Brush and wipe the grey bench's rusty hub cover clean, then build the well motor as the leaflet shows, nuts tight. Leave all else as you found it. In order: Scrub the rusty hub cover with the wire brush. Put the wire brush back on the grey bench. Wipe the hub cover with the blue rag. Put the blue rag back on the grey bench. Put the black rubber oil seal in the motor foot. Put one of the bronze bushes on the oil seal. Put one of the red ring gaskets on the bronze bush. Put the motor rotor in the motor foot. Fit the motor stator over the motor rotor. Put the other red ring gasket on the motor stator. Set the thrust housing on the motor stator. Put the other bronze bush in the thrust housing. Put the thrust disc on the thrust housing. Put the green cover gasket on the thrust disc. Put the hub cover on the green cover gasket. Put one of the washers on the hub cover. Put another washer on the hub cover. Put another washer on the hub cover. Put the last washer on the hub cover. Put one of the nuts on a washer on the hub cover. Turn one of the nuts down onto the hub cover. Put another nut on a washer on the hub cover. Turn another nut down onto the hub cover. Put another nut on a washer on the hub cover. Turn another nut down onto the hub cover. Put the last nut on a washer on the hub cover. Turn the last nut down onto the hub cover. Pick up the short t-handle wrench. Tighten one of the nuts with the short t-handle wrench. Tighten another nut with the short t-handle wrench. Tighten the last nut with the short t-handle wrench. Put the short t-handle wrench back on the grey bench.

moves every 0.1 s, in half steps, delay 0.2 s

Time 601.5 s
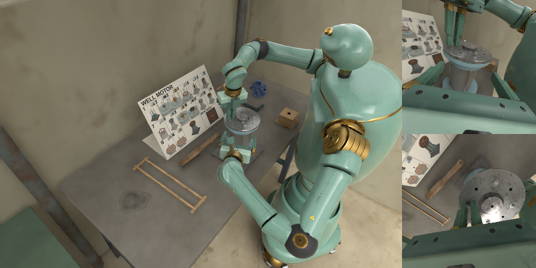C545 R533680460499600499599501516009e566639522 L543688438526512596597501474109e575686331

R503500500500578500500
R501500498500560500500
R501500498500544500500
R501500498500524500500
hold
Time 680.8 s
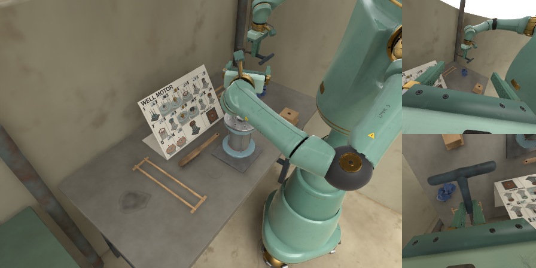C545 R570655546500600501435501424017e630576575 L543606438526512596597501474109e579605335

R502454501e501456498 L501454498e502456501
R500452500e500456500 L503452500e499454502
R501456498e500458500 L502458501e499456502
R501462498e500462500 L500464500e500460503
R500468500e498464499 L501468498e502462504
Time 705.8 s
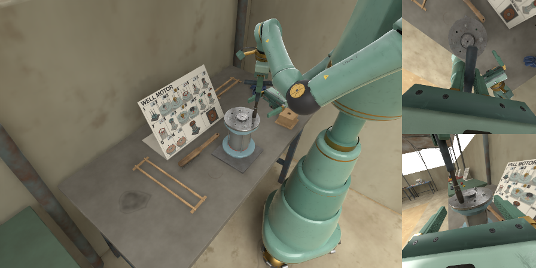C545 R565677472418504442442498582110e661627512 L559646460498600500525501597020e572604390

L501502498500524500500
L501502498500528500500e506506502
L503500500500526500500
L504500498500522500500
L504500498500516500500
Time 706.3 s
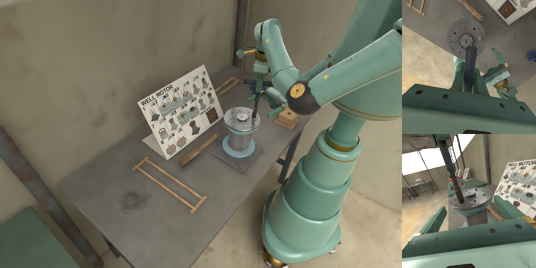C545 R565677472418504442442498582110e661627512 L559646461498600500537501593021e573604390

L501500498500512500500
hold
hold
L501500498500514500500
L501500498500520500500
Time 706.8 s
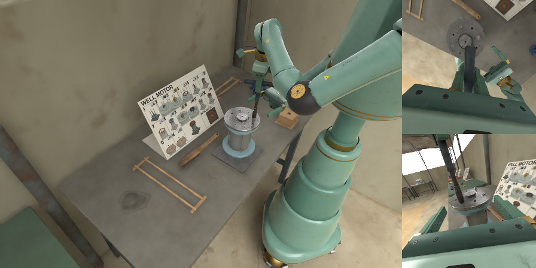C545 R565677472418504442442498582110e661627512 L559646460498600500542501591021e573604390

L501500498500524500500
L501502498500528500500
L501502498500528500500
L501500498500524500500
hold
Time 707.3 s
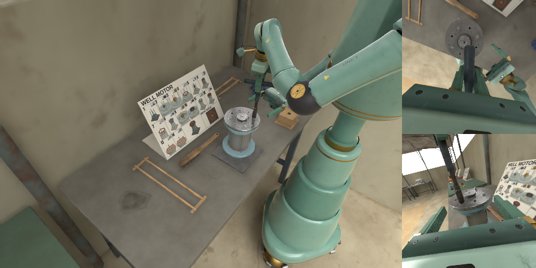C545 R565677472418504442442498582110e661627512 L559646461498600500553501585022e573604390

hold
L501500498500516500500
L501502498500526500500
L503502500500534500500
L501502498500538500500
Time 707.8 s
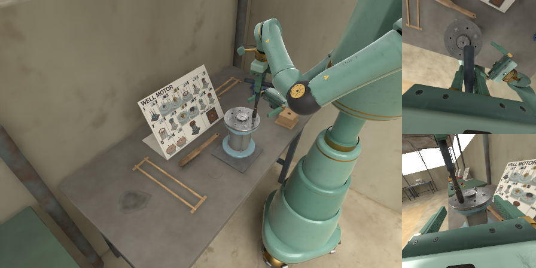C545 R565677472418504442442498582110e661627512 L559646461498600500559501580022e573604390

L501502498500536500500
L501502498500532500500e506506502
hold
hold
hold
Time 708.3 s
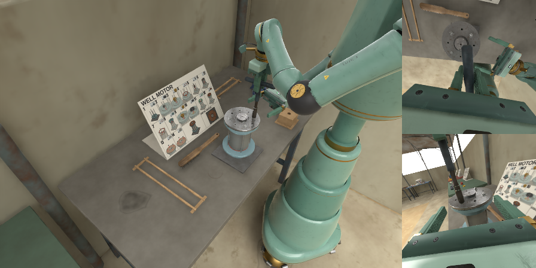C545 R565677472418504442442498582110e661627512 L559646461498600500575501566024e573605390

L501500498500518500500
L501500498500526500500
L501500498500536500500
L501500498500540500500
L501500498500538500500
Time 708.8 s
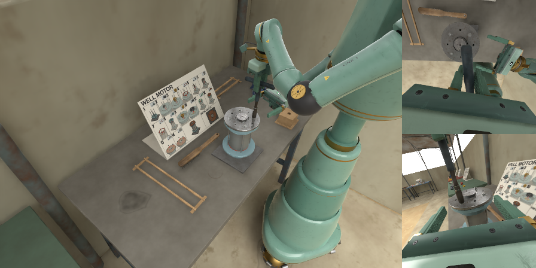C545 R565677472418504442442498582110e661627512 L559646461498600501580501560024e573605390

L501500498500532500500
hold
hold
L501500498500512500500
hold
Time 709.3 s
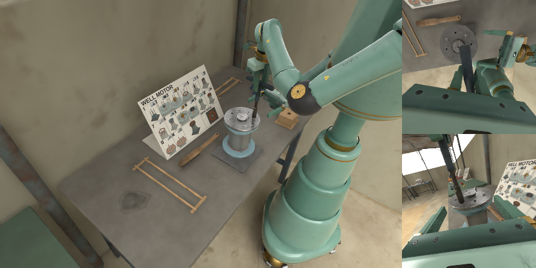C545 R565677472418504442442498582110e661627512 L559646461498600501590501544025e573605390

hold
L501500498500518500500
L501500498500526500500
L501500498500536500500
L501500498500540500500
L501500498500538500500e506504502
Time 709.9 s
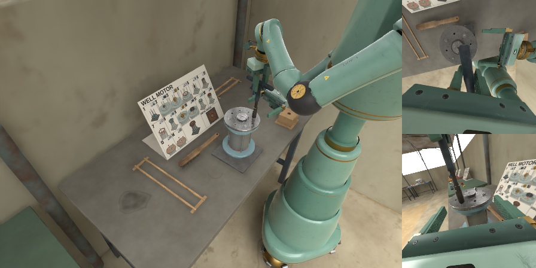C545 R565677472418504442442498582110e661627512 L559646461498600501594501534026e573604390

L501500498498532499500e506506502
L501500498498524499500e503504502
hold
hold
L500500500501518498500
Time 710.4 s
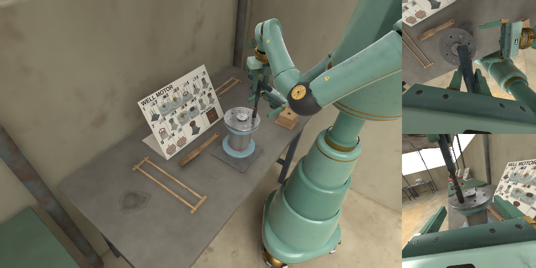C545 R565677472418504442442498582110e661627512 L559646460498600501598501520027e574605391

L500500500501526498500
L500500500500532500500
L501500498500536500500
L501500498500538500500
L500500500500538500500
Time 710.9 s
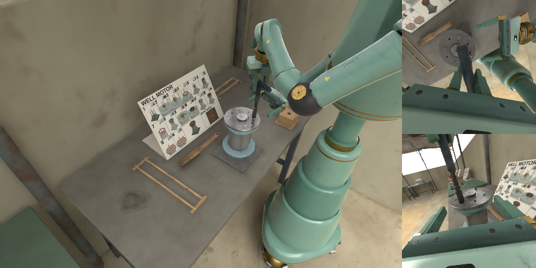C545 R565677472418504442442498582110e661627512 L559646460499600501600501506027e574605391

L500500500500536500500
L501500498500532500500
hold
hold
hold
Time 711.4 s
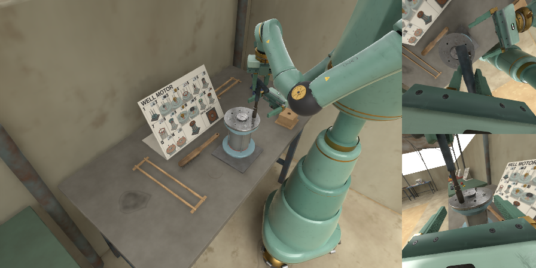C545 R565677472418504442442498582110e661627512 L559646460499600502599501489028e574605390

L500500500500520500500
L500500500500526500500
L500500500500532500500
L501500498500538500500
L501500498500540500500
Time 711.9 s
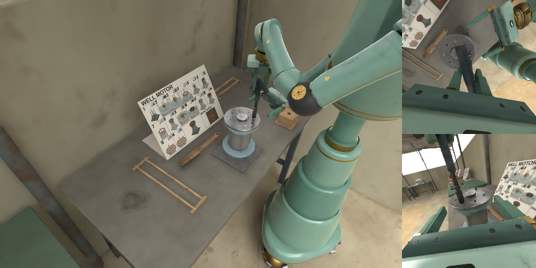C545 R565677472418504442442498582110e661627512 L559646460499600502598501481029e574605390

L501500498500540500500
L501500498500536500500
L500500500500532500500
L500500500498524499500
hold
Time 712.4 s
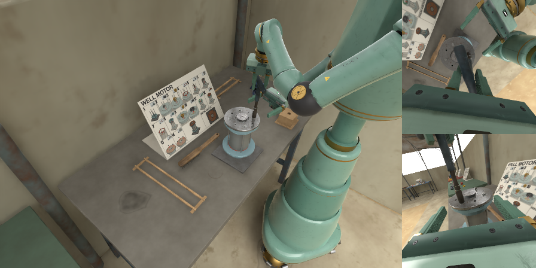C545 R565677472418504442442498582110e661627512 L559646460500600502592501461030e573605390

hold
L501500498500506500500e506506502
L503500500500498500500
L502500501500486500500
L502500501500476500500
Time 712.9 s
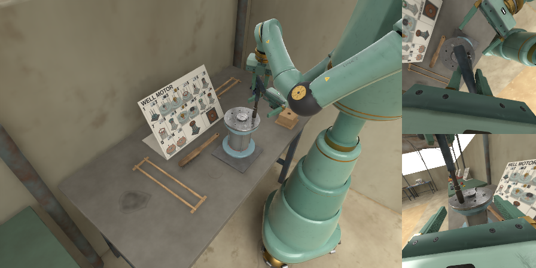C545 R565677472418504442442498582110e661627512 L559646460500600502592501461030e574605391

L501500498500472500500
L501500498500472500500
L500500500500472500500
L502500501500472500500
L500500500500472500500
